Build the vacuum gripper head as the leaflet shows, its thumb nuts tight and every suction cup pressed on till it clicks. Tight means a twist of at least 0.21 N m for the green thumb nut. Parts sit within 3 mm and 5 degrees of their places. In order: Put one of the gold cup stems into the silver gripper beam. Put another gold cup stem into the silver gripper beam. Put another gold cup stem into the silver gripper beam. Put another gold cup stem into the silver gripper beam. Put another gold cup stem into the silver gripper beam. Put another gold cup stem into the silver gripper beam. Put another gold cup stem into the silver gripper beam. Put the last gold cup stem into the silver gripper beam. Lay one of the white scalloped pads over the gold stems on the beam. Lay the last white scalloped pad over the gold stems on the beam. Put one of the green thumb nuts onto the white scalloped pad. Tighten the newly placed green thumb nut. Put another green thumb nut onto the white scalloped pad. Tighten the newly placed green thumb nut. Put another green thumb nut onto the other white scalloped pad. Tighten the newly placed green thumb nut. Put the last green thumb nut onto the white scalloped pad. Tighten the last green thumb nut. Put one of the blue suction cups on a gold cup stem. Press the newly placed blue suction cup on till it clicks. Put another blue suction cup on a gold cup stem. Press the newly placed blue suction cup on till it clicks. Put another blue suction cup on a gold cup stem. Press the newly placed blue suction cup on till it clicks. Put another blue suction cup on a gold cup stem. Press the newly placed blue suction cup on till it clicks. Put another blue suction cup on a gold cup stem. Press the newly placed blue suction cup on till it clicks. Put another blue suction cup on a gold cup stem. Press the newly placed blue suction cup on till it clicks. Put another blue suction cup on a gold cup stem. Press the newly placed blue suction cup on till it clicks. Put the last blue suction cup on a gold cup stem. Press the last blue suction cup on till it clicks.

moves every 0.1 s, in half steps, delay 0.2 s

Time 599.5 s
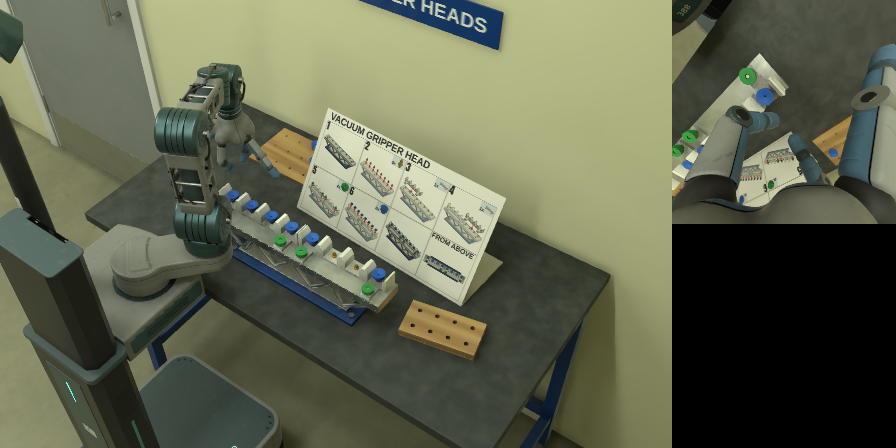C545 R424838642501600500554500584025t500478657i624500638m500522657r376500638e411756573

R504526596502468500500
R518530595502468500500m500502500e514524594
R534534590502468500500
R547536584502468500500
R554536580502470498500
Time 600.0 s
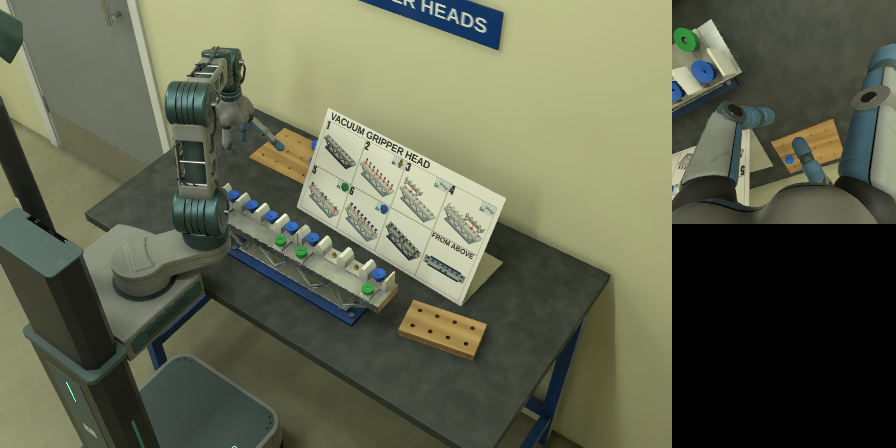C545 R422844667500600499527501596041t500470657i624500638m500530657r376500638e413759599

R556538578502470498500
R561538575502470498500
R563538573502470498500
R567542562502472498500
R574544547502476498500
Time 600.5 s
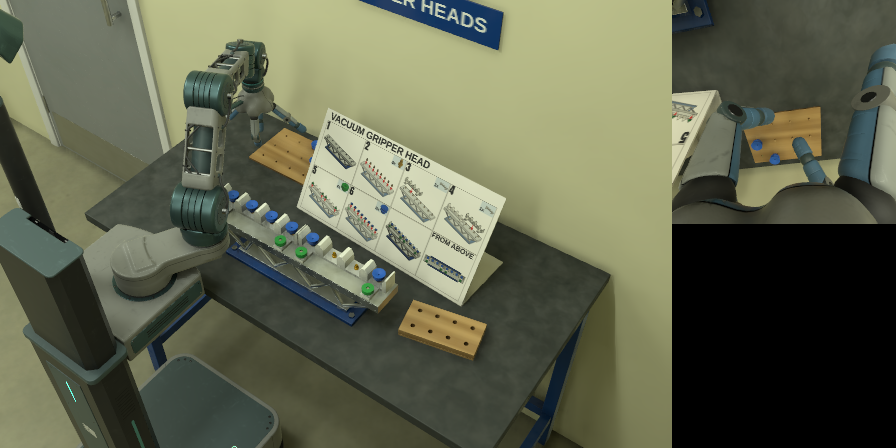C545 R436854688500600499499501600042t500470657i624500638m500530657r376500638e419770622

R581544524502486498500
R584542506
R583540494
R580540489
R563536488
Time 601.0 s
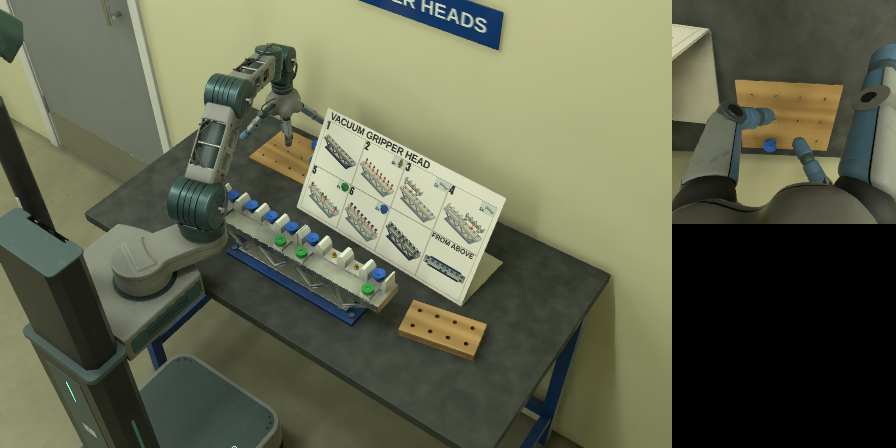C545 R454865698500600499482501598042t500470657i624500638m500530657r376500638e428782634

R547532489
R530526492
R520524492
R511524494
R508524491
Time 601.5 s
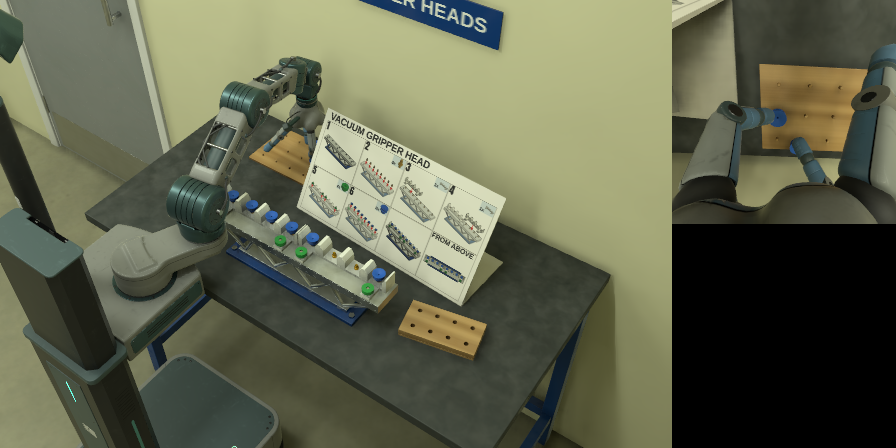C545 R469874696500600500482500598042t500470657i624500638m500530657r376500638e435789636

R503516494
hold
hold
hold
hold
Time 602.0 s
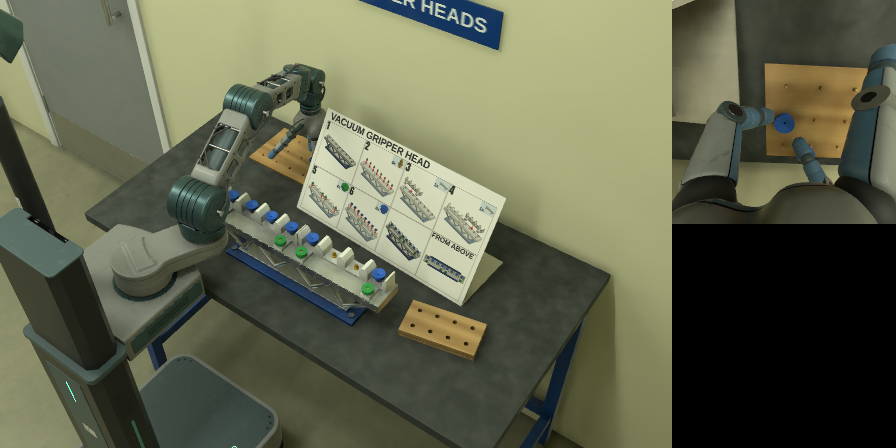C545 R471879694500600500482500598042t500470657i624500638m500530657r376500638e437791635

R502508502
R501520506
R501526506
R500524502e506518501
R502522500e504516499
R500520498
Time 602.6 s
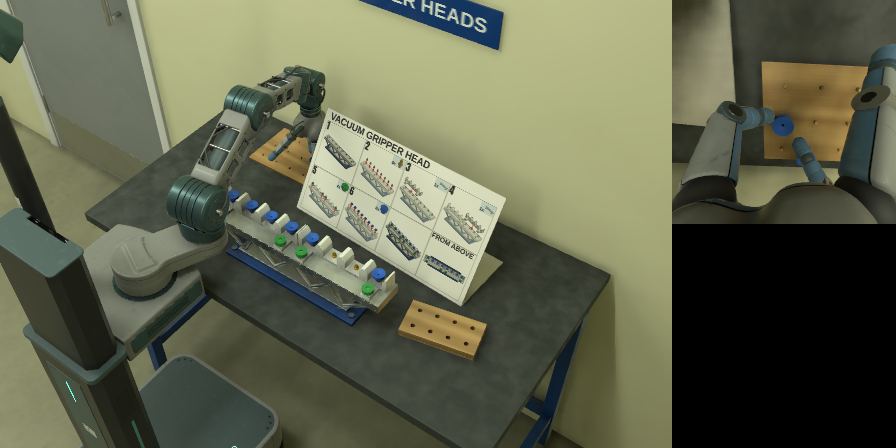C545 R471882695500600500482500598042t500470657i624500638m500530657r376500638e437793637

R498514502
hold
hold
hold
hold
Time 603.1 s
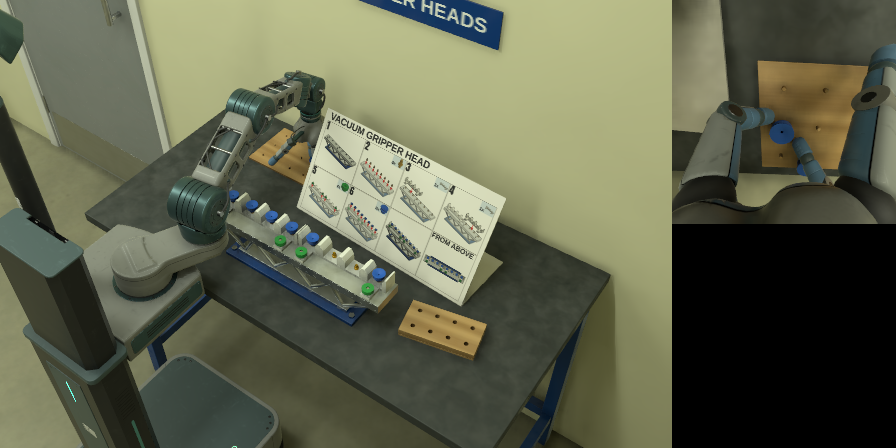C545 R471886695500600500482500598042t500470657i624500638m500530657r376500638e438795637

R502500498t500505500m500495500
hold
Rt500505500m500495500
Rt500505500m500495500
Rt500505500m500495500
Rt500505500m500495500
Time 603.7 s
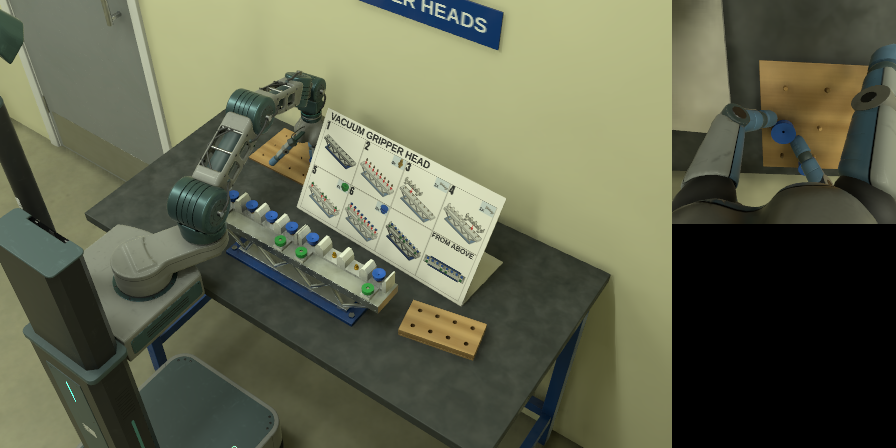C545 R471886695500600500482500598032t500475657i624500638m500526657r376500638e438795637

Rt500501499m500498499
Rt500507496i498500502m500488494r502500502
Rt500515492i495500504m500477487r505500505
Rt500519490i493500506m500471483r507500506
Ri493500506r507500506
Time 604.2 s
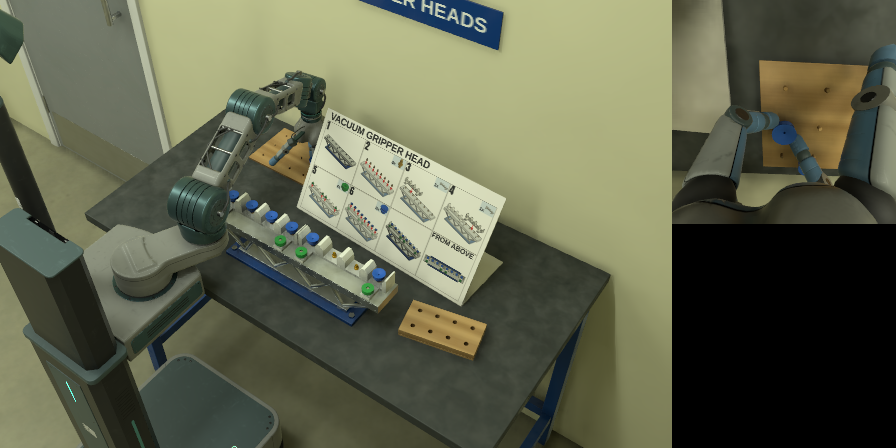C545 R471886695500600500482500598025t500478657i623500639m500522657r377500639e438795637

R500492498i493500505r507500505
R498480498i493500505r507500505
R498470500i493500505r507500505
R498466502i493500505r507500505
R496466501i493500505r507500505
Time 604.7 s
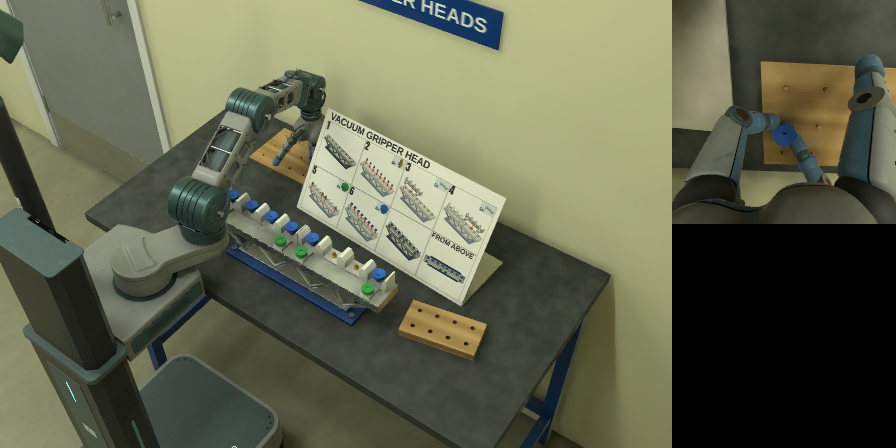C545 R471884695500600500482500598023t500479656i613500647m500521657r387500647e438794636

R492468500i493500504
R478466498500502500500
R458464498500504500500i498500501r499500499
R436460496500506500500i497500501r497500498
R419456497500508502500t500517491i496500502r498500498
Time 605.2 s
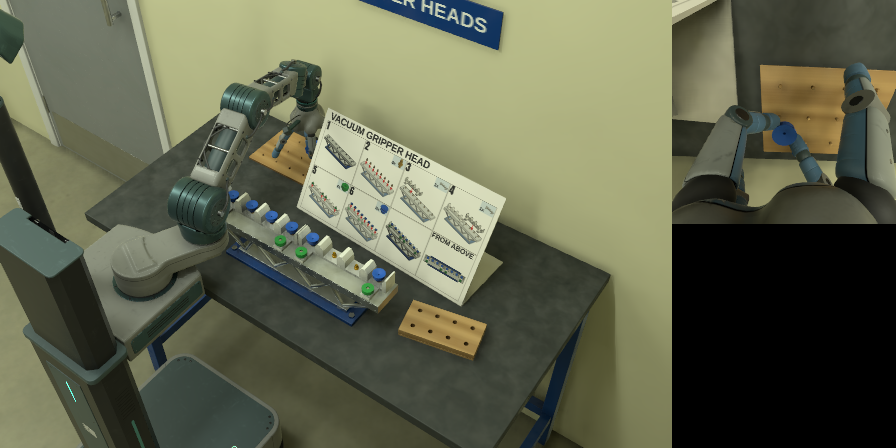C545 R468875695500600500483500599023t500479656i603500653m500521657r395500653e435789635

R409452495498510502500r501500501
R407450494498510502500i496500502r503500502
R407448488500510500500
R410448479500510500500r500500499
R417448464500516502500
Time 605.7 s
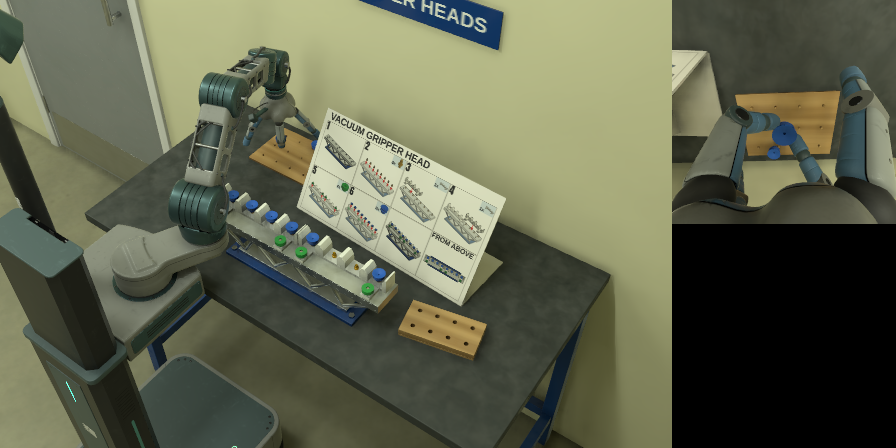C545 R448864694500600500491500600023t500480656i600500655m500521657r394500652e425777629

R426450449498524502500r500500499
R437450435498530502500r505500503
R445450426500532502500r508500504
R457452418500534502500e489468410
R471456409498534502500
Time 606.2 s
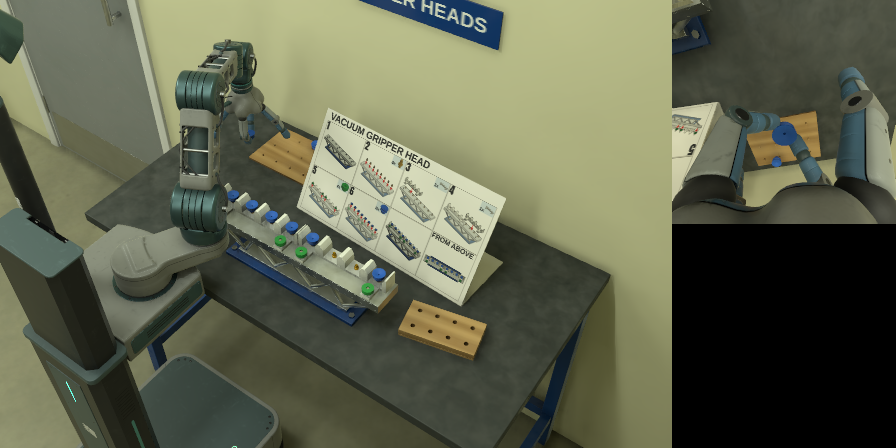C545 R426849682501600500511499599023t500480656i598500656m500521657r397500653e414765615

R494464405498532502500
R520472406498528502500
R542482408498524502500
R556488411498522502500
R563492414498520502500
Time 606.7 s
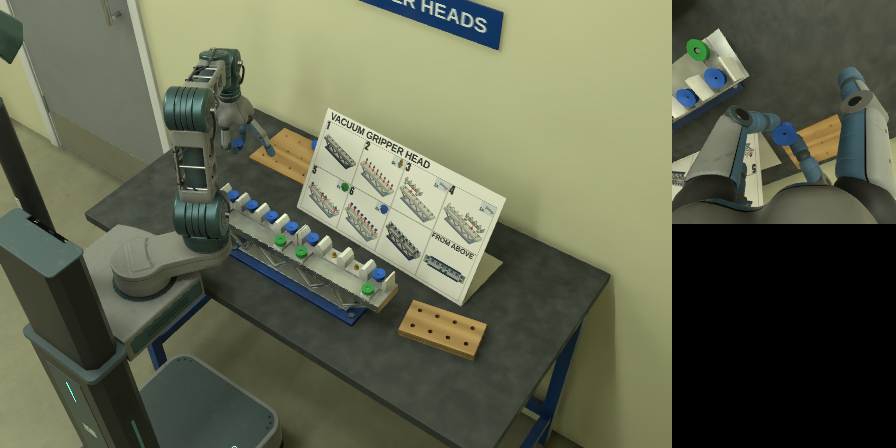C545 R424840658501600501538499592023t500480656i598500656m500521657r402500656e412758591

R565492415498520502500
R565492415500520500500
R566492413500520500500
R563492414498520500500
R563494416498520500500
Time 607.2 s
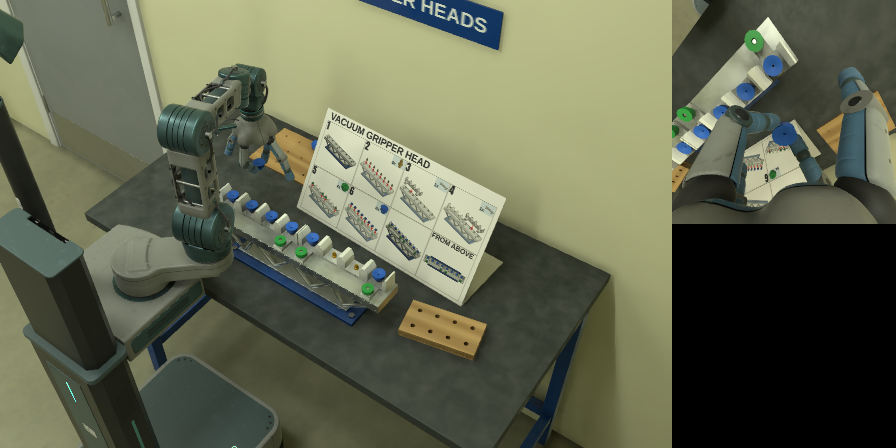C545 R440838635500600501555499584023t500480656i598500656m500521657r402500656e413756572

R561494416498520500500
R561492414498520500500e498498459
R563492414500520500500
R565494415500520498500
R565498417498522498500
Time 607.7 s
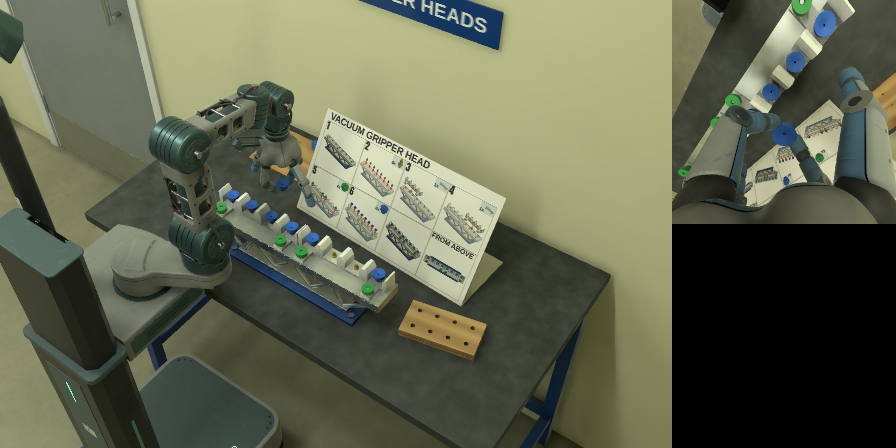C545 R456836613500600500569500572022t500480656i598500656m500521657r402500656e411756560

R567498419498522500500
R569500420500522500500
R570504420500522500500
R567510429498520498500t500516492m500472483
R558516442498518498500
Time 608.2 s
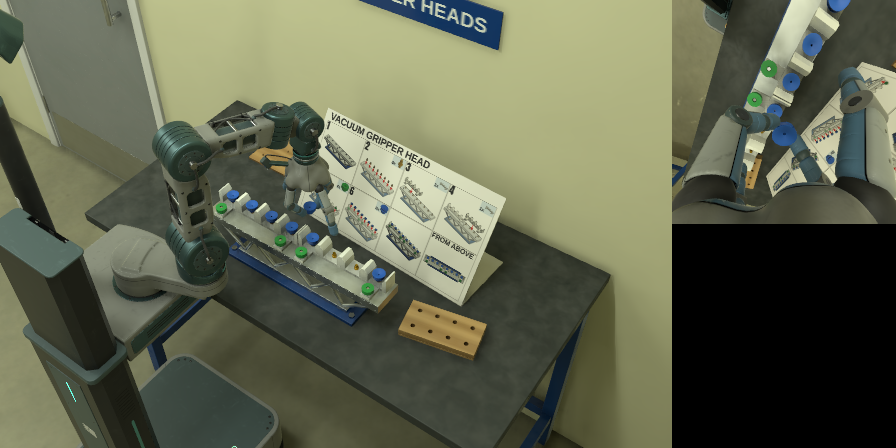C545 R474835591500600501582500558022t500480656i598500656m500521657r402500656e413756555

R543526457498512498500
R526536472
R513544486500502500500
R507546493
R503542496
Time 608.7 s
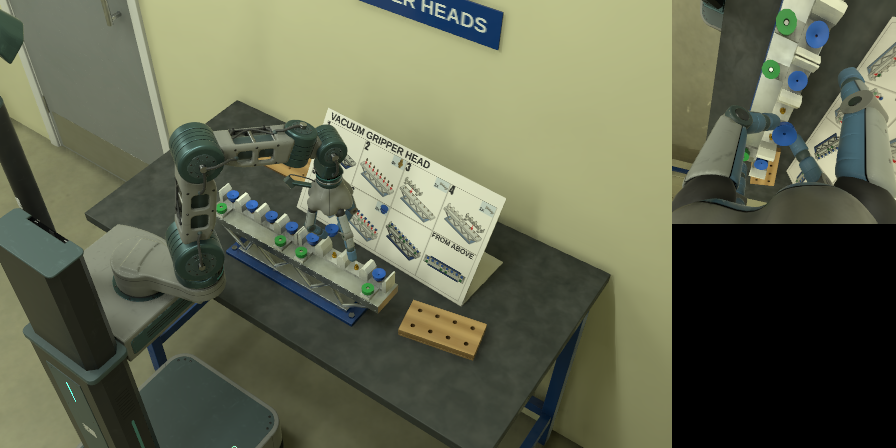C545 R486842579500600500587500548022t500480656i598500656m500521656r402500656e420757554

R500536498
R500530500
R500528500
R500522500
hold
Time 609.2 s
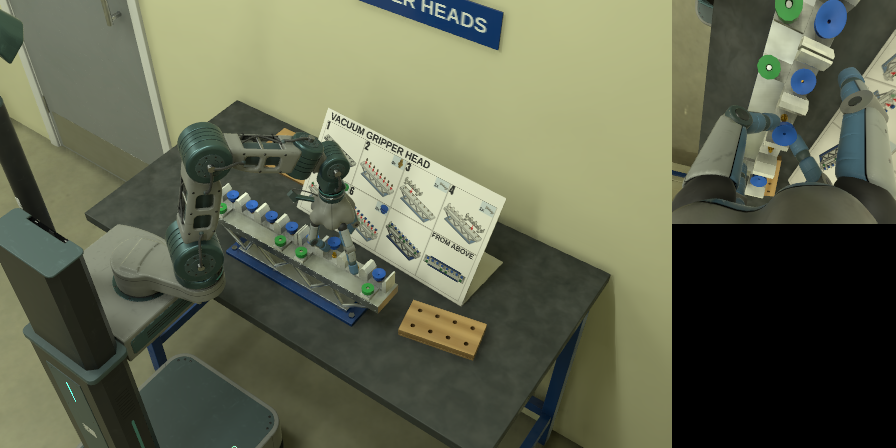C545 R486852578500600500588500548022t500480656i598500656m500521656r403500656e424758555

R500502500
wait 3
R498502500t500519490m500468479
R498504500m500467479
R498504500m500467478
R500504500
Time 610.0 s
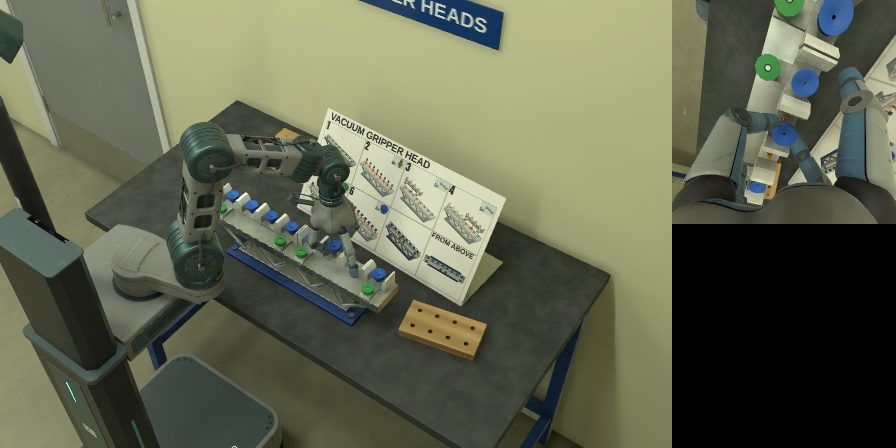C545 R486855578500600500588500548022t500480656i598500656m500521656r403500656e425758556

R500502500
hold
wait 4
R500502500
R500504500
R500506500
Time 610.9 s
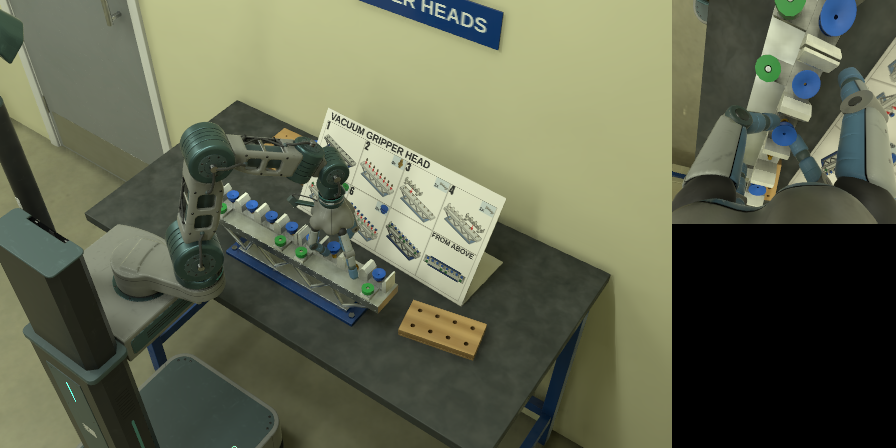C545 R486855578500600500588500548022t500480656i598500656m500521656r403500656e425758556

hold
R500504500
R500504500
hold
hold
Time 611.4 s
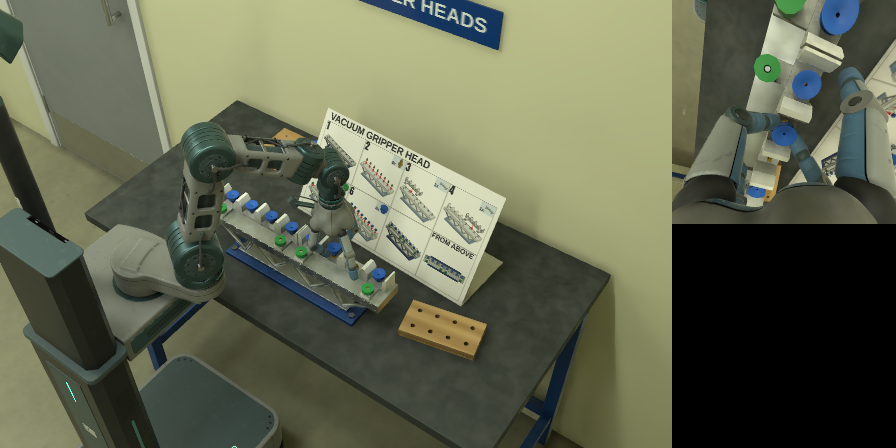C545 R486856578500600500588500548022t500480656i598500656m500521656r403500656e426759556

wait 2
R500504500
R500506500
R498506500
R498508500
R498510500
hold
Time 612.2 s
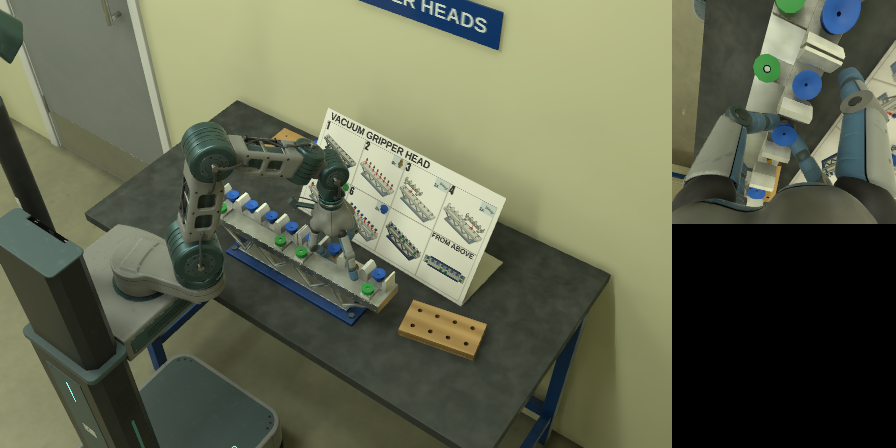C545 R486857578500600500588500548022t500480656i598500656m500520656r403500656e426759556

R500508500
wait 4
R498504500
R498502500t500515493m500475486
R500500500t500505498m500491496
R500498500t500499500m500501500
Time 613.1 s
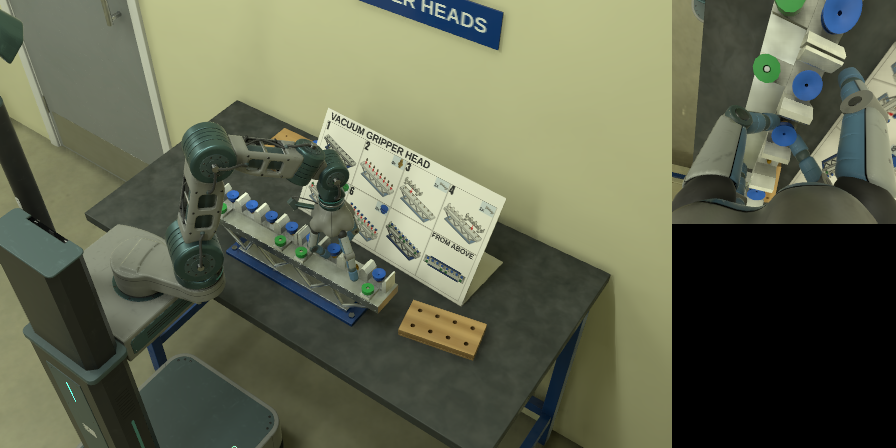C545 R486857578500600500588500548022t500480656i598500656m500520656r403500656e426759556

R500496502t500497500m500503500
R500490502t500497500m500503500
R500484502m500502499
R500478500
R500476500e492500490
R500478500t500503501i526500482m500498502r473500482
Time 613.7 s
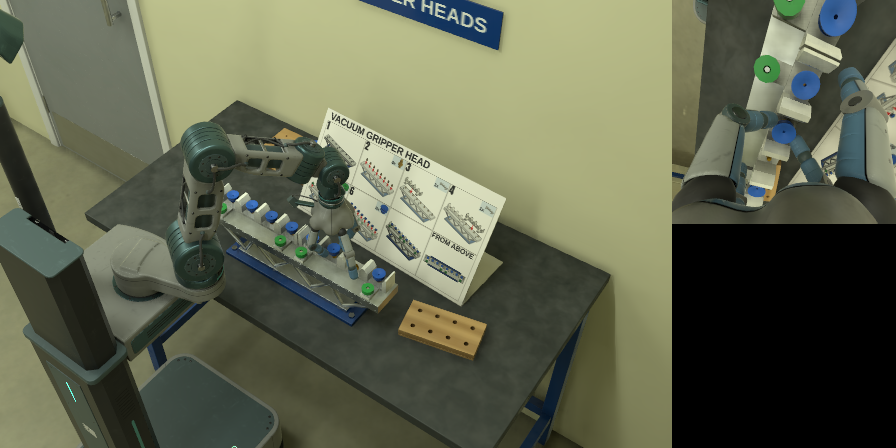C545 R486855578500600500588500548030t500475657i598500656m500525656r403500656e425758556

R500484500m500499502
R500490500t500503501m500498502
R500496500t500503500m500496500
Rt500508497i501500500m500488495r500500499
Rt500502500i501500499m500497500r499500499
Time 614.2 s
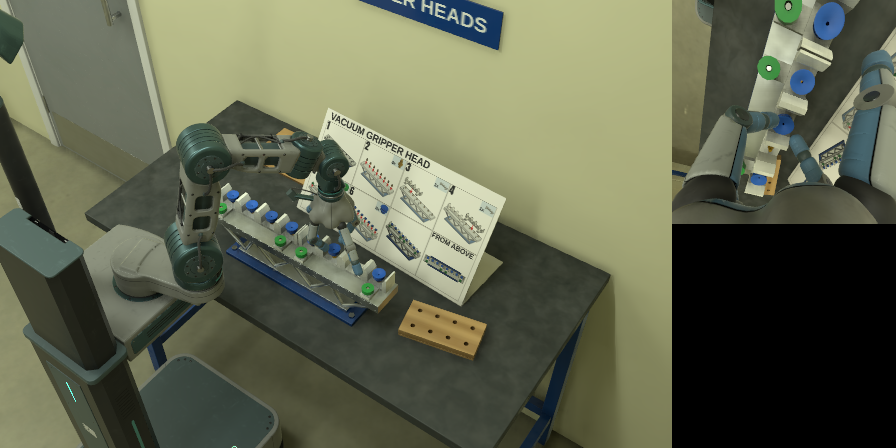C545 R486851579500600500588500548027t500478657i619500642m500524658r381500642e424758554

Rt500505498i498500502m500492497r502500502
Rt500502501i501500499m500500502r499500499
Rt500503501m500498501
Rm500499502
Rt500504501m500497501
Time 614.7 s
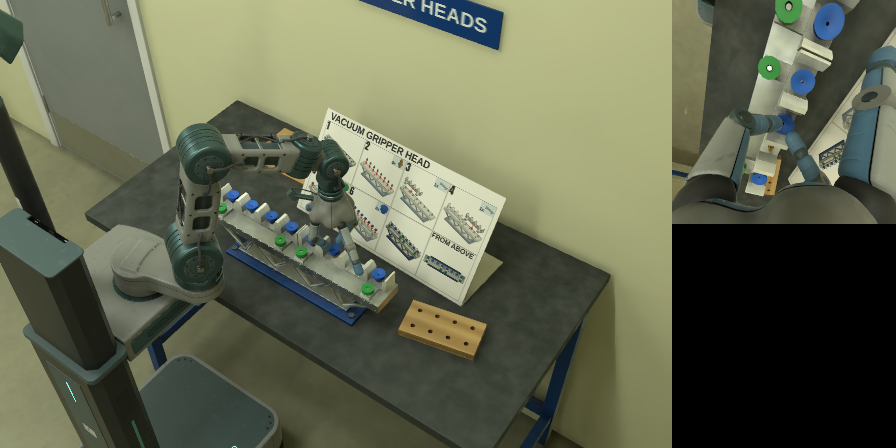C545 R486850578500600500588500548012t500484656i622500640m500515656r377500639e424758554

Rt500505500m500496500
Rt500505500m500495500
Rt500506500m500495500
Rt500505500m500495500
Rm500495500
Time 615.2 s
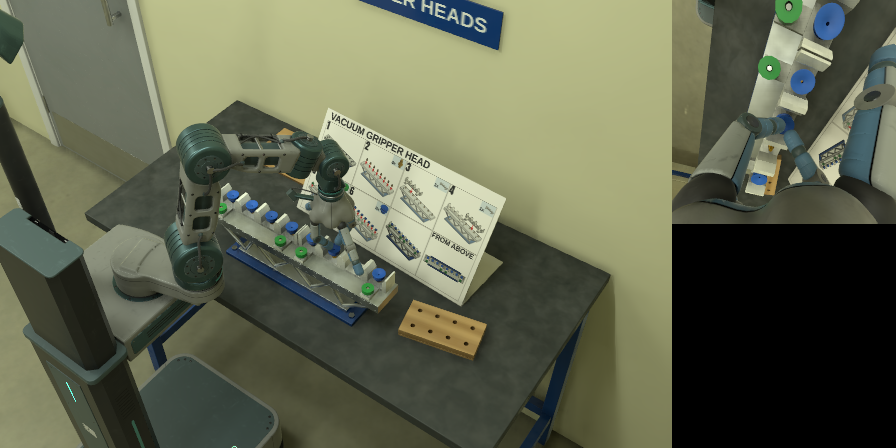C545 R486850578500600500588500548003t500490658i624500638m500512657r376500638e424758554

Rt500509495i498500502m500487493r501500501
Rt500518489i493500506m500474483r504500504
Rt500521486m500469478r507500506
Rt500523483i493500506m500466473r507500506
Rt500523484i493500505r507500506
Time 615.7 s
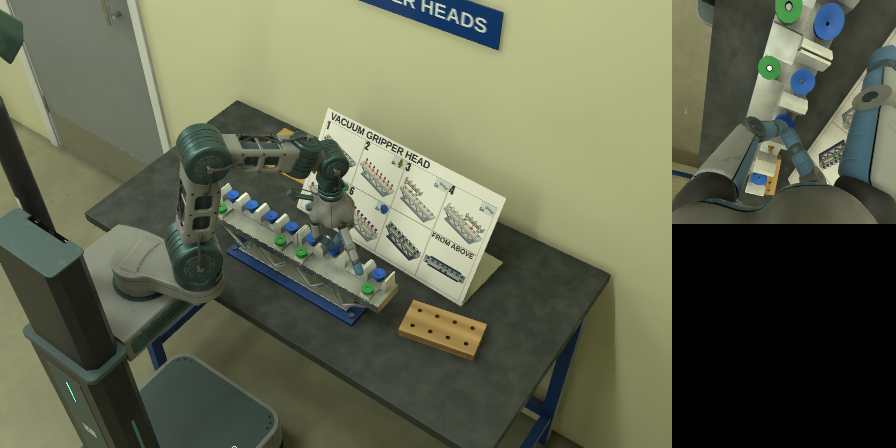C545 R486850578500600500588500548000t500494657i622500640m500508658r377500639e424758554

Ri493500505r507500505
R500502500i493500505r507500505
R500504500i493500505r506500504
R500506500i493500505r507500505
R500506500r507500504
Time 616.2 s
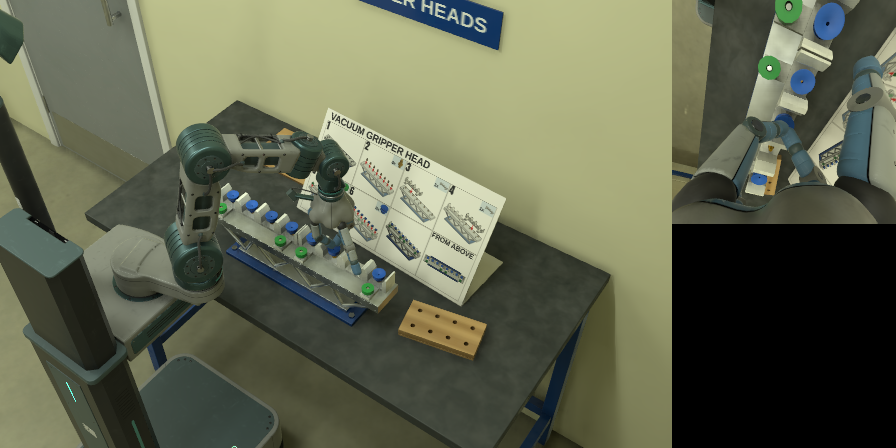C545 R486850578500600500588500548000t500495657i612500648m500507657r388500648e424758554

R500506500i498500501r504500503
R500508500i501500499r501500500
R498510500r501500500
R498512500i499500501r498500499
R498516498i497500502
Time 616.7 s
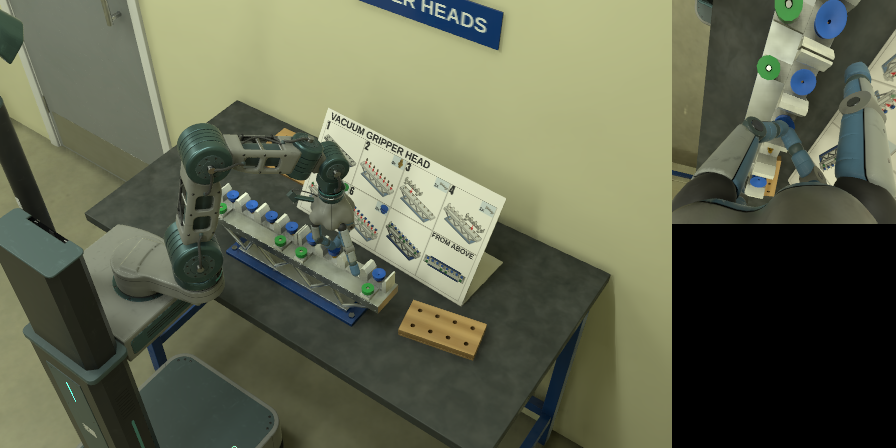C545 R486852578500600500588500548000t500495657i605500652m500507657r395500653e424758555

R498518498r501500500
R498518498i501500499r499500499
R498520498
Ri501500499r503500501
Ri498500501r504500502
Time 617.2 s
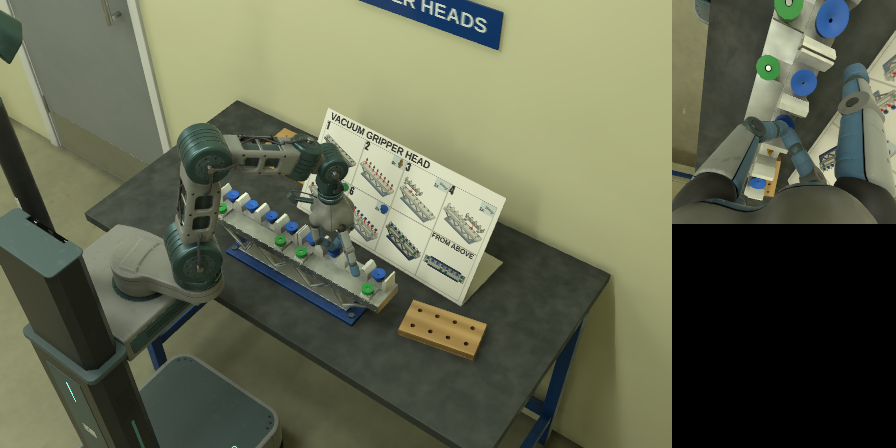C545 R486853578501600501588499548000t500495657i604500653m500507657r395500652e424758555

Ri496500502r505500503
Rr505500503
Ri497500502
Ri497500501r502500501
hold
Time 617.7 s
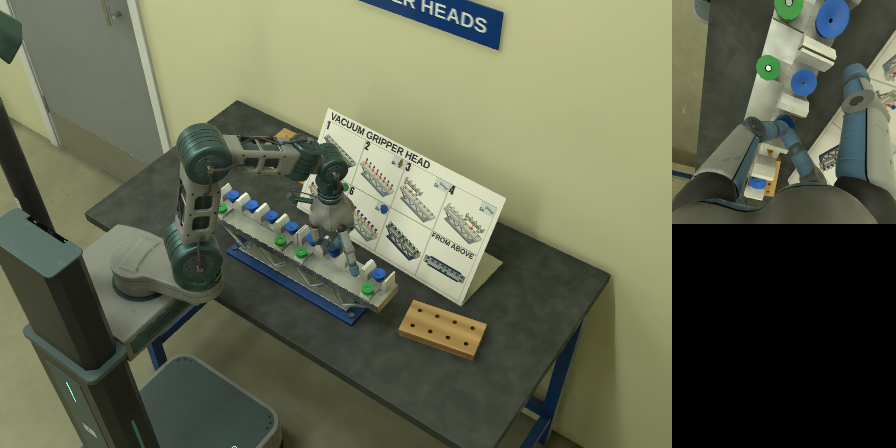C545 R486853578501600501588499548000t500495657i603500654m500507657r398500654e424758555

Ri499500500
Ri497500501
Rr501500500
R498506498
R498492498
R498476498r502500501
R498462500m500466474
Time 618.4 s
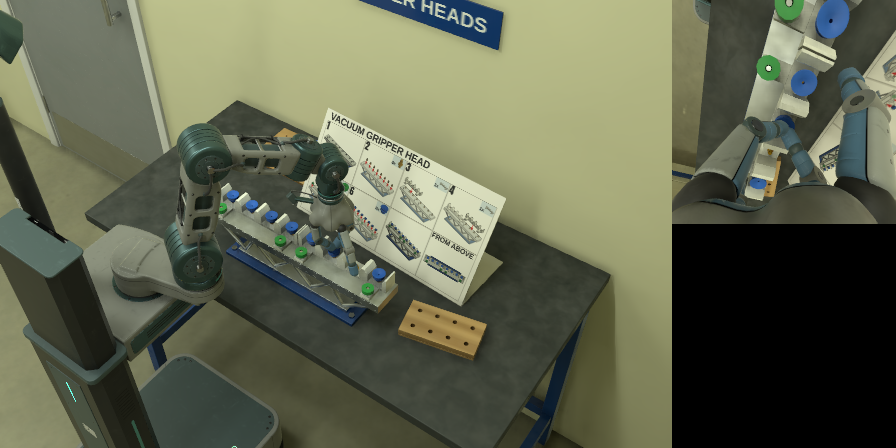C545 R486852578500600500588500548000t500495657i597500656m500507657r401500655e424758555

R495462503
R492464511500498498500
R477462522500494498500
R459458533500492498500
R442462548500490498500
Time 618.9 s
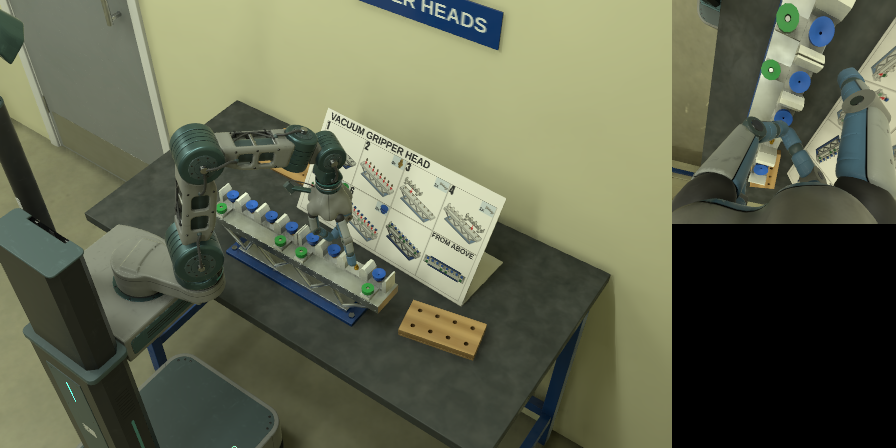C545 R485843579501600501587499549000t500495657i597500656m500507657r403500656e421758554

R429468560502490498500t500522485m500467474r499500499
R422482566502490498500t500515490i507500497m500474482r493500496
R422496568502492498500t500503496i518500490m500491493r482500490e470500486
R421502570502492498500t500494500i521500487m500503499r475500484
R421500572502492498500t500493501i517500489m500506501r483500488
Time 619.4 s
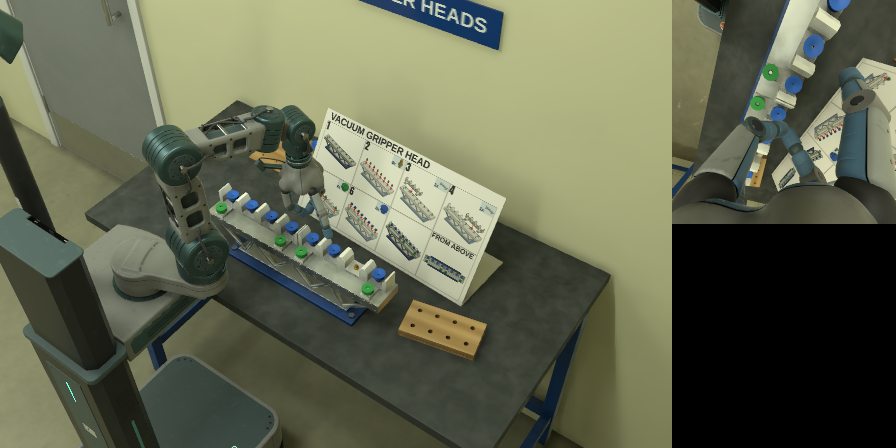C545 R468836594504600502583496556000t500495657i600500655m500507657r400500654e409756552

R419500572502490498500t500492501i511500491m500508501r490500492
R419500570502490500500i508500493m500506501r494500495
R422500568502492500500
R421500570502492498500t500496500m500505500
R423502573502490498500m500504500
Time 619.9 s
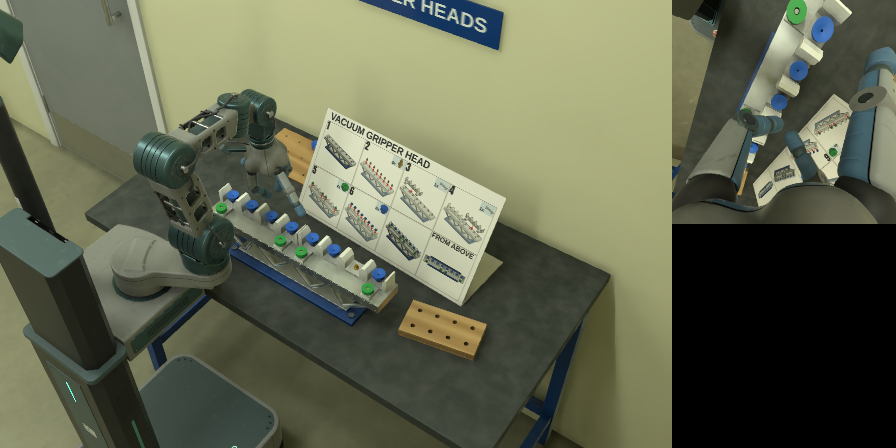C545 R447836612506600503578493562010t500485657i622500640m500515657r377500639e405758550

R424502575502490498500t500495500m500505500
R433504581502490498500
R441508586502488498500t500494500m500506500
R452512591503484496500
R461514594503482496500t500495500m500506500
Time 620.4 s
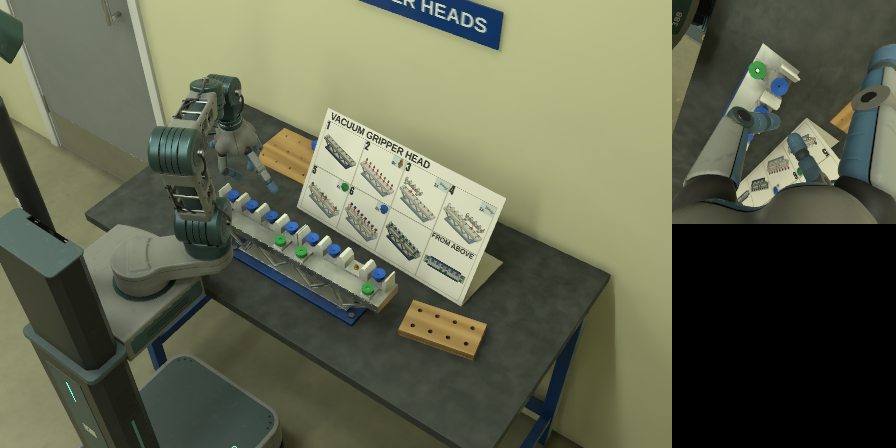C545 R428836632508600505573491568022t500480657i624500638m500520657r376500638e410758557

R471518598505482495500t500493500m500508500
R476520601505482495500m500506500
R490522602505482495500
R507524601505482495500
R526528595505482495500
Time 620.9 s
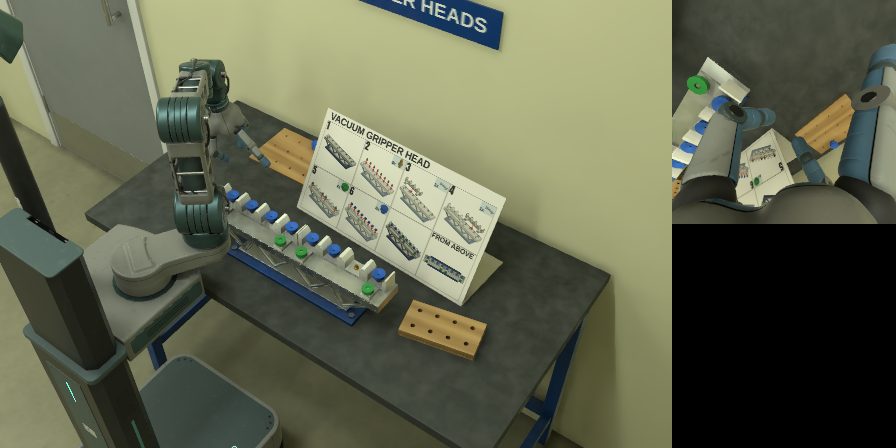C545 R419841657511599509561486578040t500470657i624500638m500529657r376500638e410756580

R539528591505484495500
R552528588505484495500
R559530585505484495500e520528575
R562530581505486495500e523534570
R562530579505486493500
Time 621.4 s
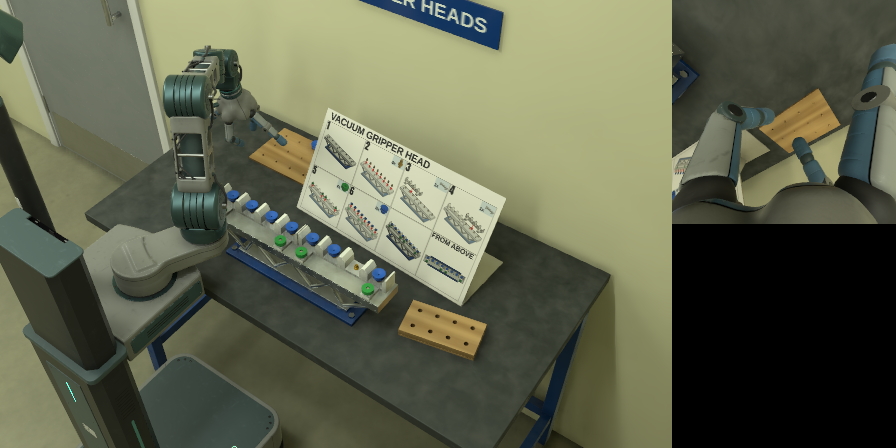C545 R428848682513598513547482586041t500470657i624500638m500530657r376500638e409759604

R560530581505484493500
R562530579505484495500
R570532573505486495500
R575538563505486495500
R576544547505490495500
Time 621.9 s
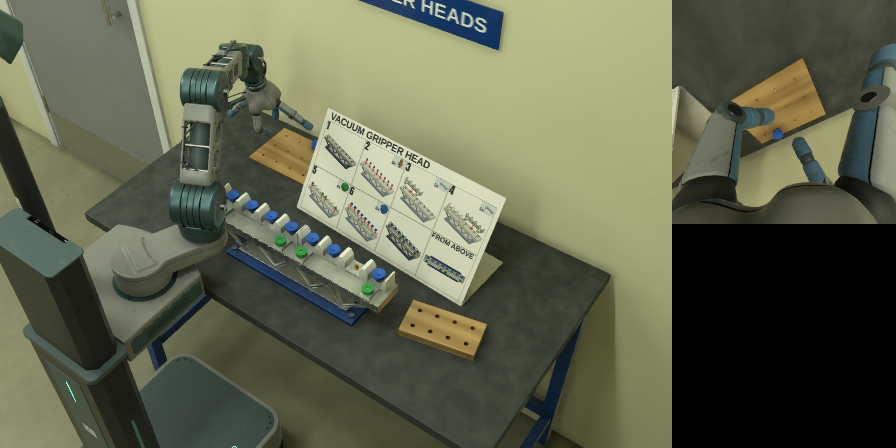C545 R443856703515597517535479591041t500470657i624500638m500530657r376500638e415769624

R582546528
R584548510
R580548499
R564546494
R546542495
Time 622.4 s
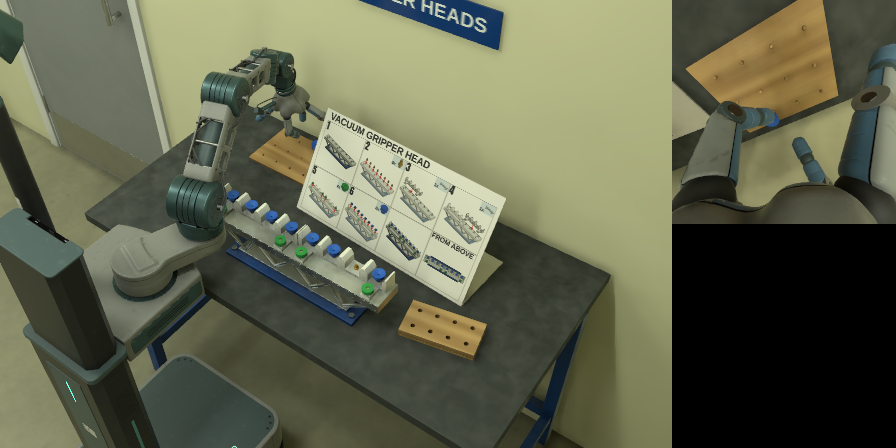C545 R463868712516597520529476593041t500470657i624500638m500530657r376500638e424781636

R525540497
R509536498
R502522498
R500508500
hold
